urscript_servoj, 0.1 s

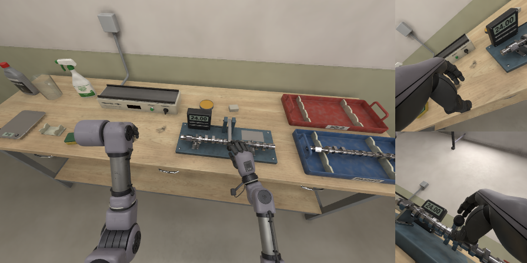R joints 4 1 102 84 -17 -79, 624 -152 88, 87 28 -40, 38 12 92, 42, tips 15 18 124, 23 75 125, 5 75 126, -13 76 122, -34 76 109. L joints 37 -1 101 -1 -100 0, 607 267 171, 0 0 -100, -100 0 0, 50, tips 15 -14 124, 23 -79 125, 5 -79 125, -14 -80 121, -35 -80 110. Torso joints 513. Base. Head 0 51. Camera 236 0 700, 63 0 -78, 0 -100 0
servoj([0.0758, 0.0118, 1.7750, 1.4745, -0.3004, -1.3815]) # right
rq_move(143) # right
set_thumb([0.015, 0.018, 0.124]) # right
set_index([0.023, 0.075, 0.125]) # right
set_middle([0.005, 0.075, 0.126]) # right
set_ring([-0.013, 0.076, 0.122]) # right
set_little([-0.034, 0.076, 0.109]) # right
servoj([0.6451, -0.0128, 1.7557, -0.0150, -1.7510, -0.0006]) # left
rq_move(123) # left
set_thumb([0.015, -0.014, 0.124]) # left
set_index([0.023, -0.079, 0.125]) # left
set_middle([0.005, -0.079, 0.125]) # left
set_ring([-0.014, -0.080, 0.121]) # left
set_little([-0.035, -0.080, 0.110]) # left
set_torso([0.513])
set_base([0.000, 0.000, 0.0000])
set_head([-0.0014, 0.8909])

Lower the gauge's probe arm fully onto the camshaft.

servoj([0.0182, -0.0087, 1.8777, 1.2621, -0.3203, -1.1877]) # right
set_middle([0.005, 0.076, 0.126]) # right
servoj([0.6458, -0.0120, 1.7549, -0.0149, -1.7507, -0.0009]) # left
set_thumb([0.015, -0.014, 0.125]) # left
set_index([0.024, -0.079, 0.126]) # left
set_base([0.000, 0.000, -0.0004])
set_head([-0.0034, 0.8937])
